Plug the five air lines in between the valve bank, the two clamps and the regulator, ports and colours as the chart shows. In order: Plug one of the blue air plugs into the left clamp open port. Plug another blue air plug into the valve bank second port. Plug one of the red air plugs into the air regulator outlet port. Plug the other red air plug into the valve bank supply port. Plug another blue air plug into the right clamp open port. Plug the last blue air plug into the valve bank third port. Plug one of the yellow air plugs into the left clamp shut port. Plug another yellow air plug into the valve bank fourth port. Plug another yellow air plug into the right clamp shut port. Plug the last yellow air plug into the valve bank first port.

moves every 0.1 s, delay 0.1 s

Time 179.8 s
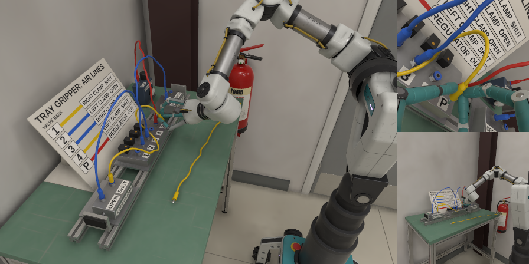C539 R468652466422543545530463588005t500486699i503505696m494504697e554558491

R480504497476485522500e512521543
R483502498482489515500t500532486i489475489m512477490
R490501498489493508500t500529488i492478491m509480492
Rt500526490i495481494m507482494
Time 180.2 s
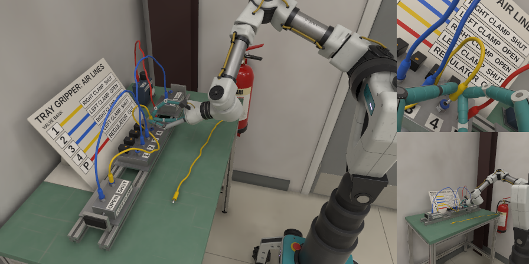C539 R461653464410535526523489597005t500485699i503505696m494503697e556563501

R500499498
hold
Rt500529488
R501500499501500501500
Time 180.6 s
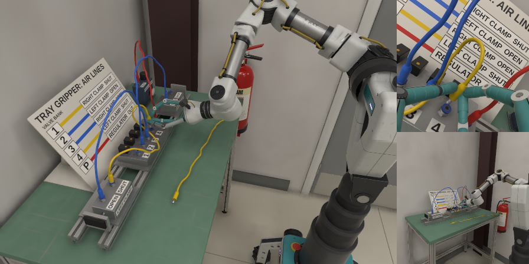C539 R461653464409534523521491597006t500485699i503505696m494504698e557564503

R502502500503500503500
R503505499505500505500t500527489
R504506499505500506500
R503506499505500506500
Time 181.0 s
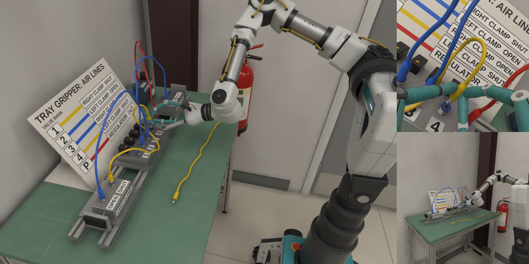C539 R461654464407529524522488597006t500485699i503505696m494504698e555567502

R503504499t500529488
hold
hold
Rt500527489
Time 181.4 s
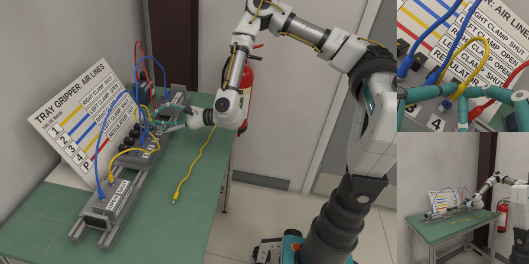C539 R462655464406525525522487597006t500486699i503505696m494504698e554569501

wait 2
R501500499t500529488
R501502499
R501505499
R501507499501500500500t500528489
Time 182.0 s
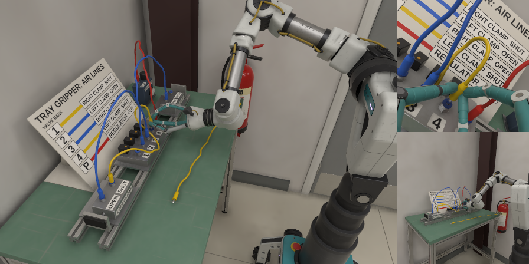C539 R462656464406525525522487597006t500486699i503505696m494504698e554569501

R501509499e496504495
R501510500t500529487i493479492m509481492e495501491
Rt500532486i489477490m512478490
Rt500534485i485475488m516476488
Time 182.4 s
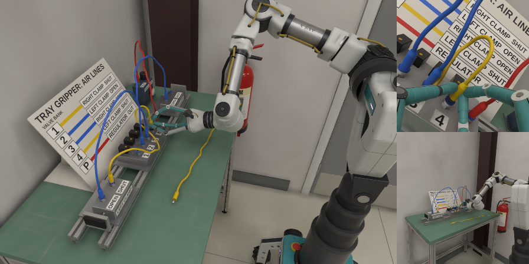C539 R462658464406524525522486597005t500486699i504505696m495504697e552570498

Rt500535485i484474487m517475488
Rm516475488
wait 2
R501505499
R501507499t500535484i485473487m514475488e497503496
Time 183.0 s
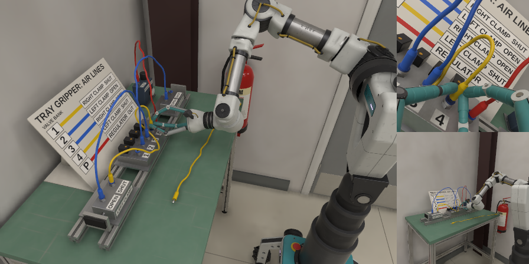C539 R462658464406524525522486597005t500486699i504505696m495504697e552570498

R501510499e496503494
R501512500e495502491
R501513500i486473487m513474489e495502491
hold
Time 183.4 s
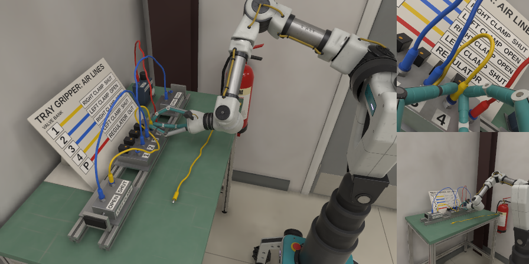C539 R462659464406524525522486597005t500486699i504505696m495504697e551570496

R501509500
R501508500
R501503499
R501498499t500534486i473482484m530481482
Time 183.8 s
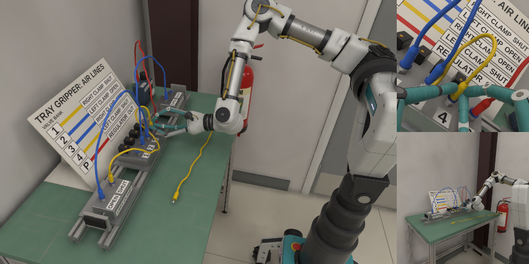C539 R462660464406524525522487597005t500486699i504505696m496504697e551570495

R501496498
R501495498
R501497499t500532486m530480481
R501500500
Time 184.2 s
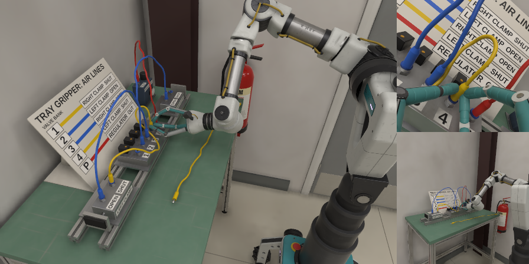C539 R462659464407525525522486597005t500487698i503507696m496505698e551568495

Rt500529488i478482487m527482484
Rt500532486i474480484m530480481
Rt500529488i478482487m527482484
Rt500532486i474480484m530480481
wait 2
R501500500500501499500t500517494i487490493m516489492
Rt500499500i500500501m500500501
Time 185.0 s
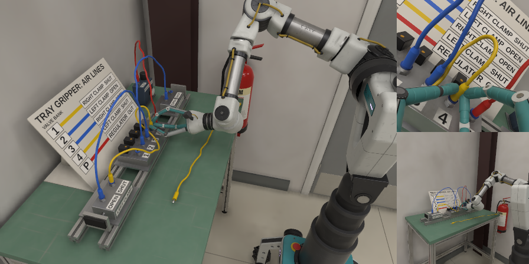C539 R462659464406525525522486597005t500487698i503507696m496505697e551568495

Ri501500500m499501500
R501500500500500500500t500499500i501501500m499501500
Rt500499499i501501499m499501499
Ri502501500m498501500
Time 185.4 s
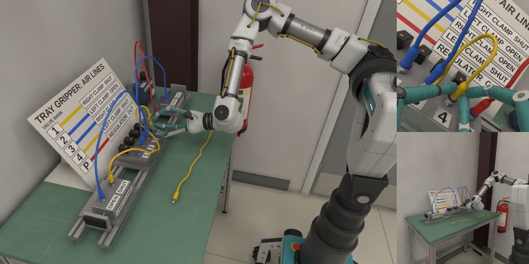C539 R462659464407526525523486596010t500484699i505508696m493506698e551568495

Rt500494500i508503502m491504501
Rt500493501i510503502m490504501
Ri510502502m492503501
Rt500500501m494502501
